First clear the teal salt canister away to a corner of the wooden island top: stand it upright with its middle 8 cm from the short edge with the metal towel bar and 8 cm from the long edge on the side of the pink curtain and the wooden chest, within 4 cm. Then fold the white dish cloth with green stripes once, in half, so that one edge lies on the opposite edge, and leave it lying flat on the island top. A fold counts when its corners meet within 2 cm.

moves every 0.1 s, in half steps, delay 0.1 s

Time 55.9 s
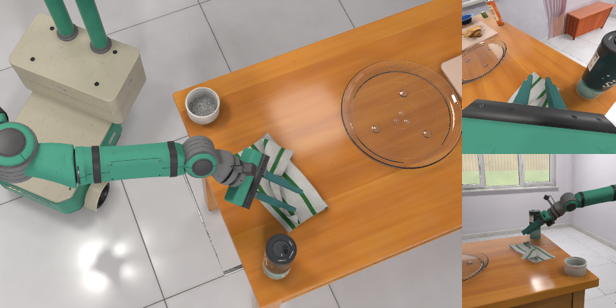C568 R543855367576562479458522412034e393795374

R497498564486524508500
R498500570486524508500
R498500570487526510500
R500500564489526509500
R500500560491522508500
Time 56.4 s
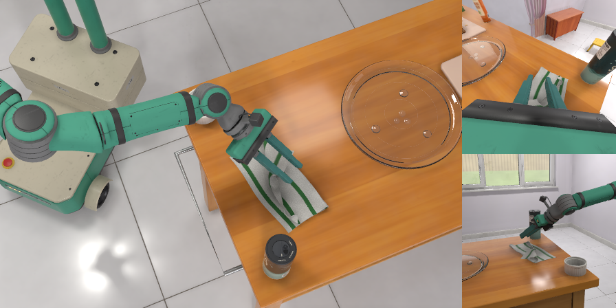C568 R543854384565562457439508421034e405793388

R499508547493520508500
R500514537495516507500
R498512522496510505500
R499504507
hold
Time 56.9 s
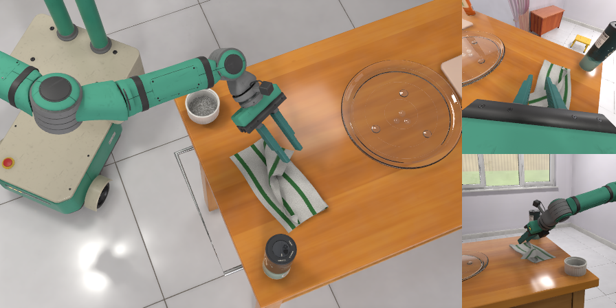C568 R542856394555563445429501430034e412794399

R500500500
R499500503500500500493
R501500506502500499500
R504504511503500501500
R507508517504500502500
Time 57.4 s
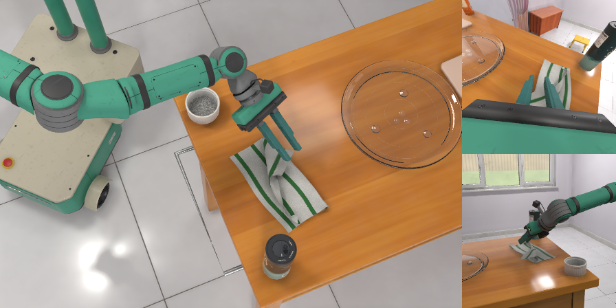C568 R542856395555563445429501430027e413794400

R510512522505502502500
R512516525508504502500
R513522527508504502500
R512530525508502502500
R509534520508502502500
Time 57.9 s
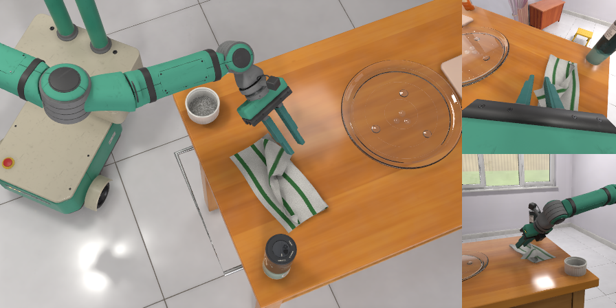C568 R545861401552568448427504432027e416798408

R508530514508502502500
R505528509505502502500
R504522502504502502500
R503516501503502501500
R501514502
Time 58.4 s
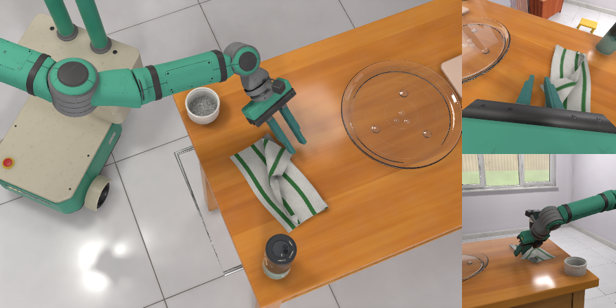C568 R547869403549572451425506434027e418802413

R501518502
R501518502
R500516500
R502508499
R505504502
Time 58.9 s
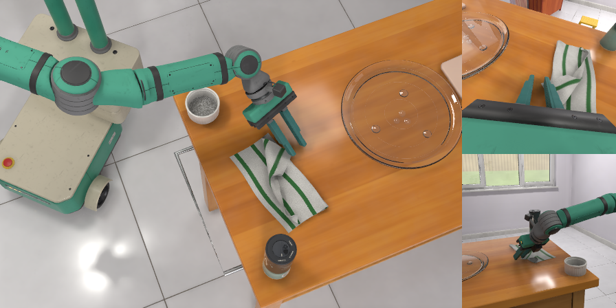C568 R547872404550571451425506434027e418804414

R509504504
R510504506
R511504507
R511504507
R510504506
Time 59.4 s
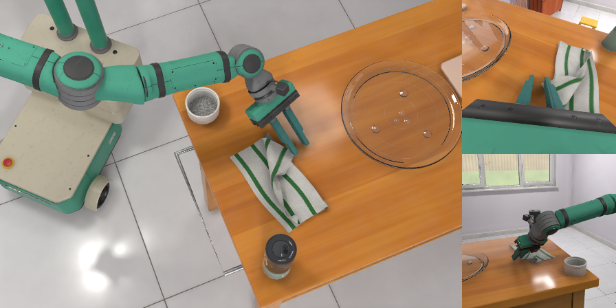C568 R550872405549571450425506434027e420804419

R510504506
R507498505
R503490501
R495480496501500502500
R489474493501502506500
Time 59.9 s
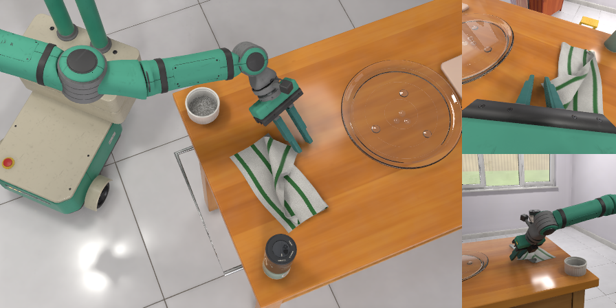C568 R551871406549572451425506434027e421803421

R485480486501502511500
R484492484502504512500
R483502482501504511500
R484506488499502507500
R491504492500502504500
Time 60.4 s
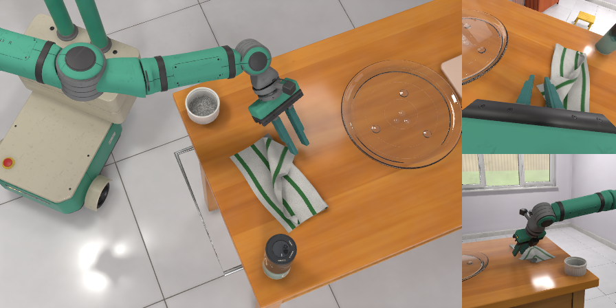C568 R547868402542576450423500436027e421801421

R496502498
hold
hold
R499502498500500500497
R498506497
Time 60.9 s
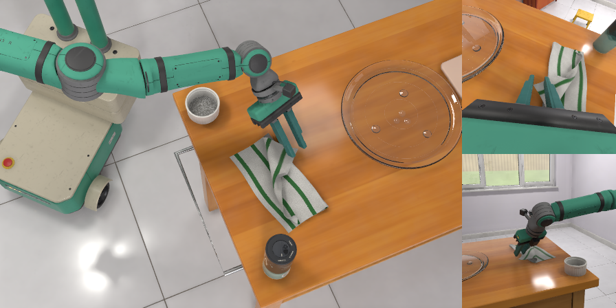C568 R547869401540577450423499436027e421801421

R495510496
R496512498498500501500
R497512499
R499512503498500501500
R500510500
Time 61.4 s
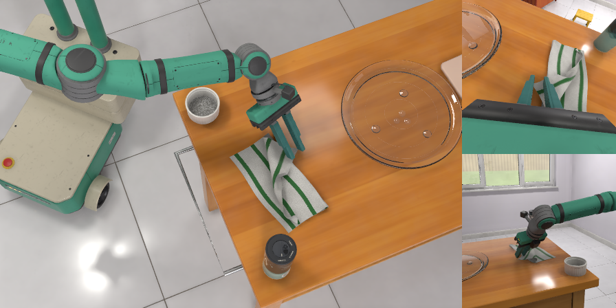C568 R546872401540577449423498436024e421803421

R501510502
hold
hold
R500506500501500502496
hold
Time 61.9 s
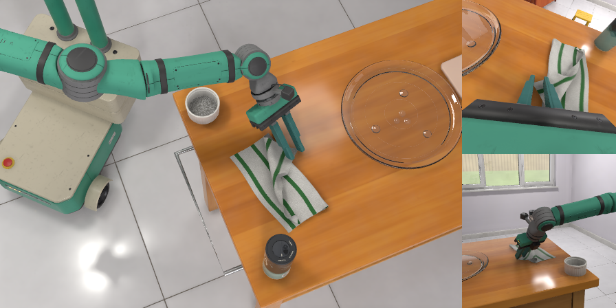C568 R546873401540576449423498436024e421803422

R500506500500500500497
hold
R500506500500500500497
hold
R498506501501498502497
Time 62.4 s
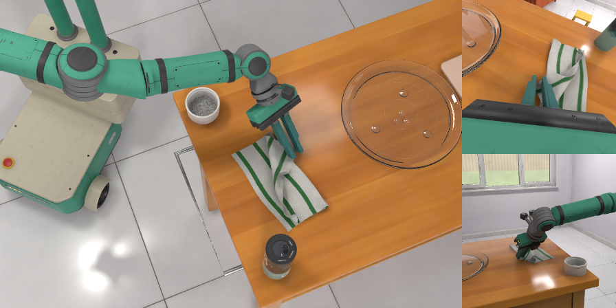C568 R546873401540576449423497437015e421803423

hold
R500506500503500501497
hold
R500506500500500500497
hold
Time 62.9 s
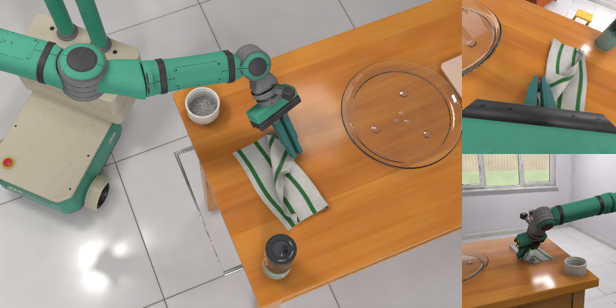C568 R546873401540576449423498436000e421803422

R498506501500500500507
hold
hold
hold
R500506500501500502497
hold
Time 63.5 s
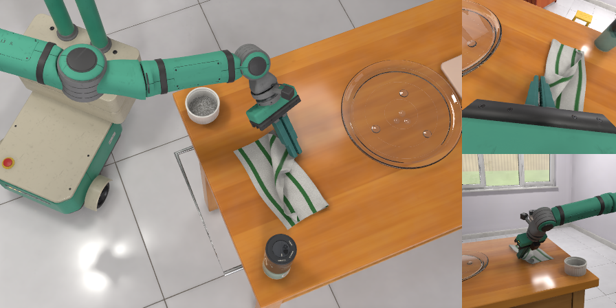C568 R546873401540576449423497436005e421803422

hold
R500506500503500501506
hold
R498506501500500500500
R498506501500500500506
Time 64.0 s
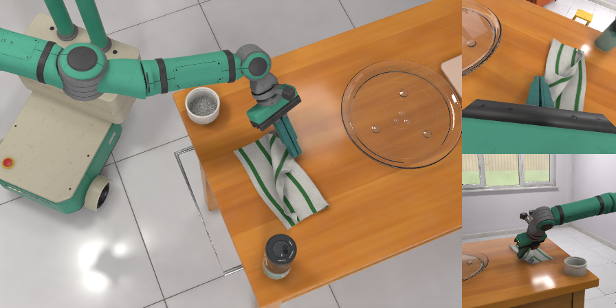C568 R546873401540576449423497436001e421803422

hold
R500506500501500502490
hold
hold
hold
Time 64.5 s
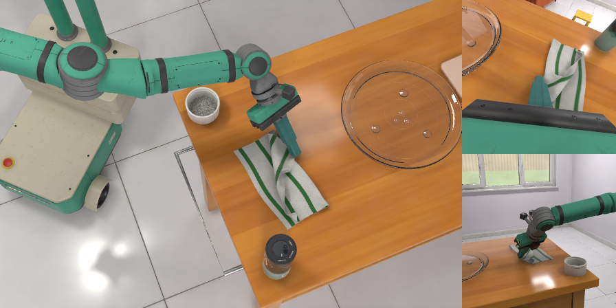C568 R546873401539576449423497436000e421803423

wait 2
R498496501503500498500
R500484500502500496515
R505476502501498493500
R515476510498494492517
R519484512497492490500
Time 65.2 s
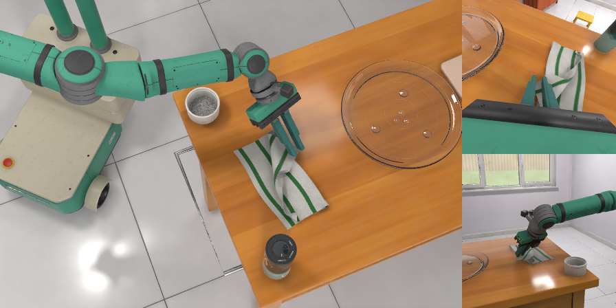C568 R547869402544575450424500435031e420801419

R522494518497492490500
R517500513498494492500
R513502511499496494500
R507502505500498496500
hold
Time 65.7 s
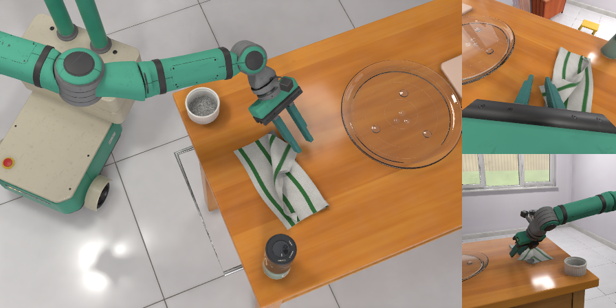C568 R551868405551571451427504431031e420802419

hold
hold
R501504506501500497500
R503508514
R502514512502500499500
R501516506
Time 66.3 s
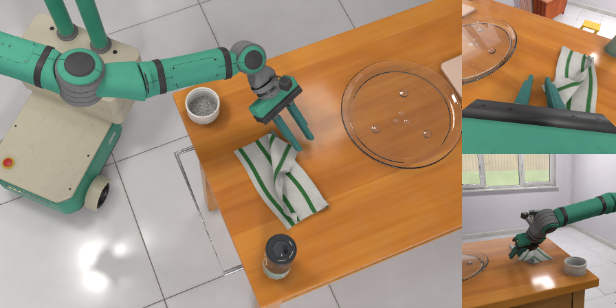C568 R552870407552571451428506431031e420803419

R500516500
R498512501
R501506502
R504504502500498500500
R507504505499498498500
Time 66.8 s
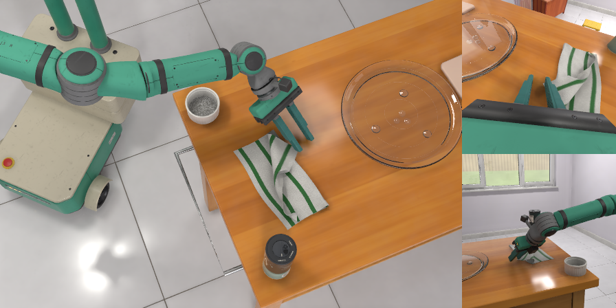C568 R552872408552570451428506431032e421805421

R510506506
R512506509499498498500
R513506511
R513506511
R513506511501498497500
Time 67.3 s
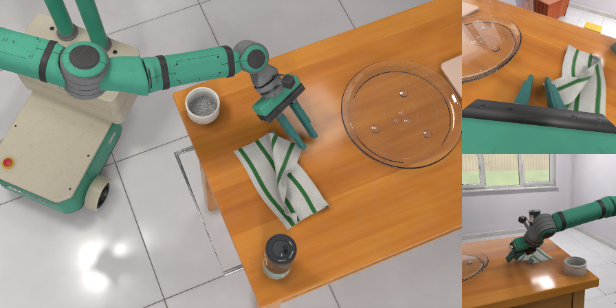C568 R555872410553569451429505430032e422805426

R512506509
R508506507500498500500
R505500504500498500500
R499490503
R495482496501500502500
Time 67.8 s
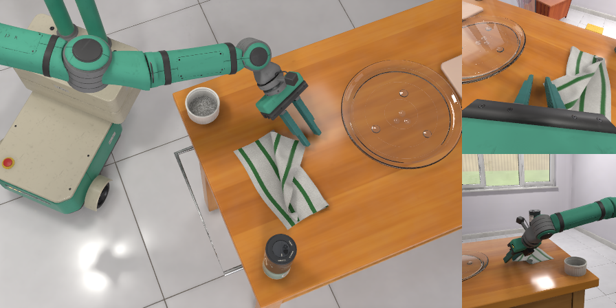C568 R557871411555568451430506429031e422805428

R491478489501502506500
R482484476501506511500
R477490467502508512500
R477498472501508511500
R480504481502506508500
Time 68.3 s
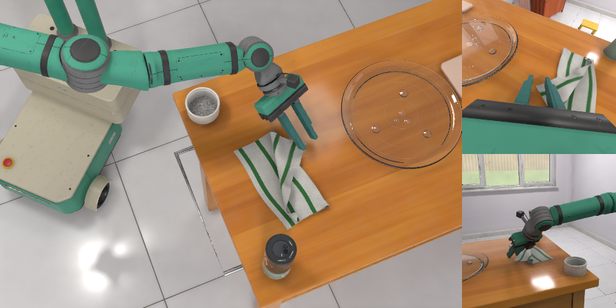C568 R553868405546573450426501433031e423803427

R487504494
R494502497
hold
hold
R500502500
R497506499
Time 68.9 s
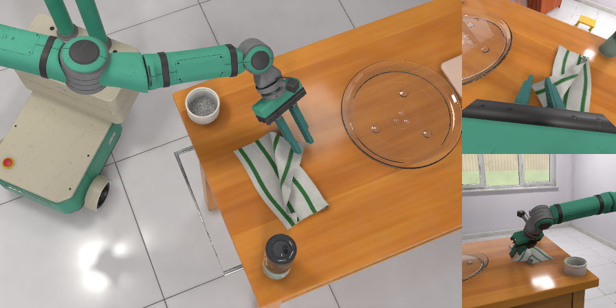C568 R551869404544574450425500434031e422803426

R497510499
R499512498
R501512502
R498510501
R498510501
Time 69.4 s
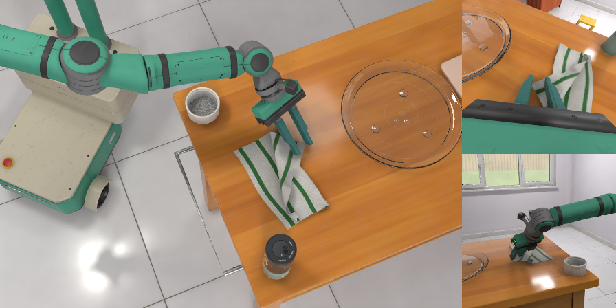C568 R551872404544574450425500434031e422804427

R499510498
R500506500
R500506500501500502497
R500506500501500502509
hold
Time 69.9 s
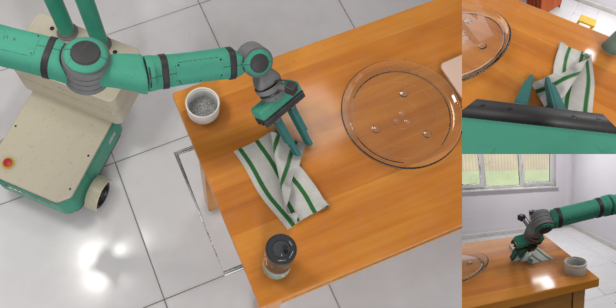C568 R551873404544574450425499434029e422804428

hold
hold
hold
R500506500500500500497
hold
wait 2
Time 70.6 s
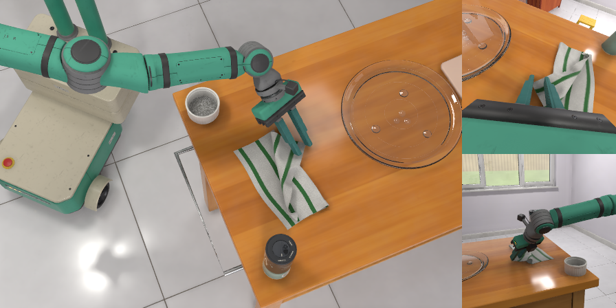C568 R551873404544574449425499434027e422805428

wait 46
R497506499501500502495
hold
hold
hold
R500506500500500500496
hold
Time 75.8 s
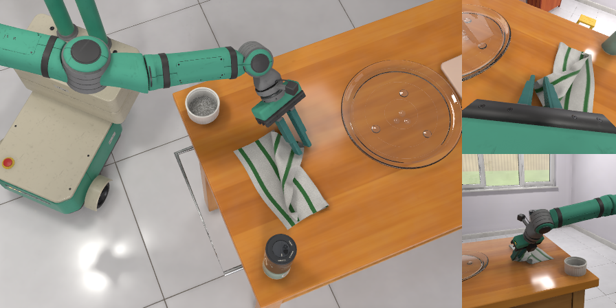C568 R551873404544574449425499434019e422805428

hold
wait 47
R498506501501500502495
hold
hold
hold
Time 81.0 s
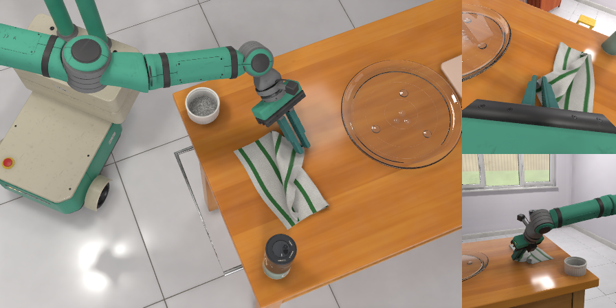C568 R551873404544574449425499434014e423805428

R497506499500500500496
hold
hold
hold
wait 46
R499506498501500502497
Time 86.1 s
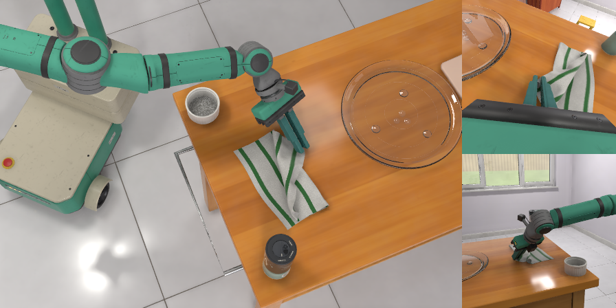C568 R551873404544574449425499434009e422805427

hold
hold
R498506501501500502504
R498506501501500502495
hold
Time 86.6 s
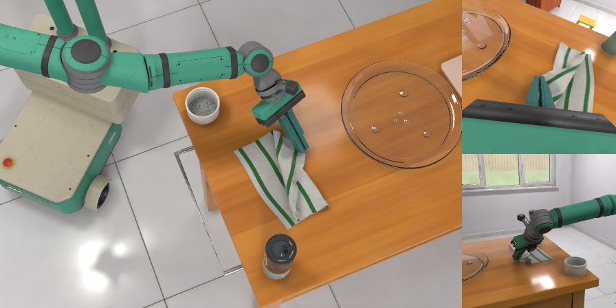C568 R551873404544574449425499434002e423805428

hold
hold
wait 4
R497496499502500499500
R495486498503502498500
R492476498502504496500
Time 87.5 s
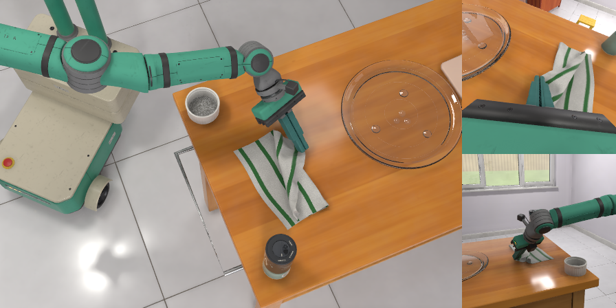C568 R550872404544574449425500434002e422804426

R491472500502506496500
R488472495504508495500
R483472494506510494500
R480472493507514492500
R478474494505516493500
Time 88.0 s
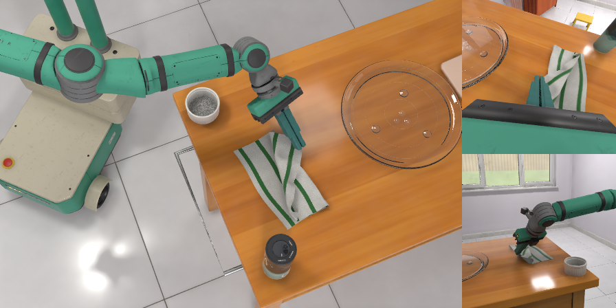C568 R547865403544574449421506440002e420799417

R477476492504516495500e497478486
R475478493503518498500
R474476494502520499500
R474478494500522500500
R472482495500524500500
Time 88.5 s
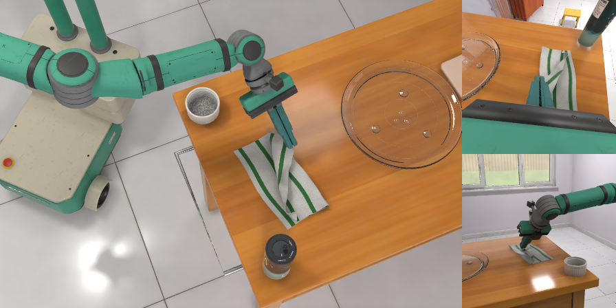C568 R541859401538574444412511454002e419795415

R468486495500524500500
R468488495500526500500
R468490493500528500500
R469496494501530497500
R468500493501530497500
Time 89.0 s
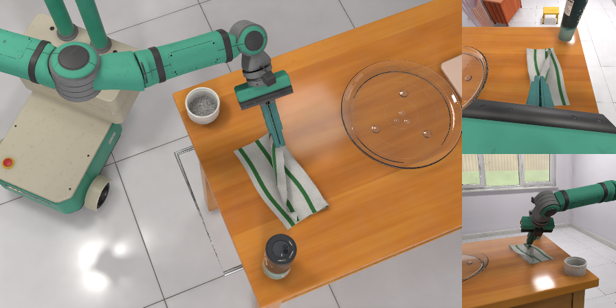C568 R532856399525574437404511476002e421794418

R469506497501532497500
R467508498502534496500
R466510496502534495500
R469512497502532495500
R470514496501528497500
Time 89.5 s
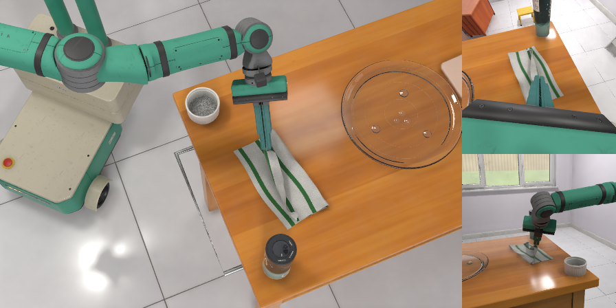C568 R524857398509574434401516505002e423796425

R471514498502524499500
R471518498503520501500
R469522499504518500500
R472524500504516500500
R477522499502514499500
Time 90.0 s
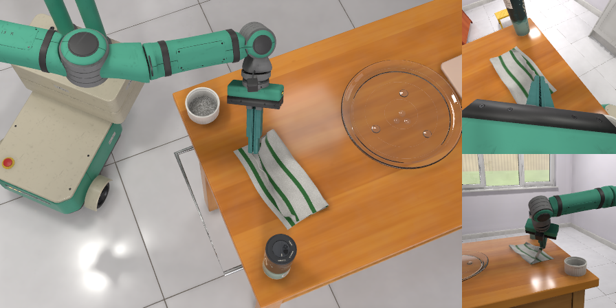C568 R516862397497576435405517525002e423799427

R486514499
R495504498
hold
hold
hold
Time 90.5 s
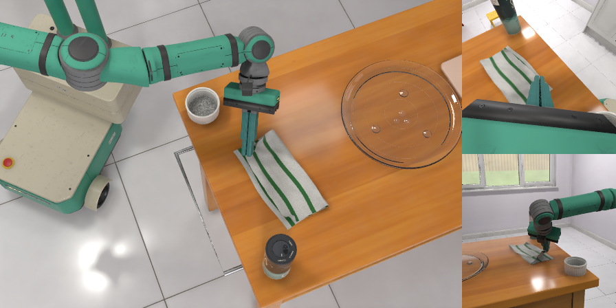C568 R513865397494576436406517529002e423800427

R492506498
R486514496500502500500
R485518494501504502500
R488516500
R493512499500502500500
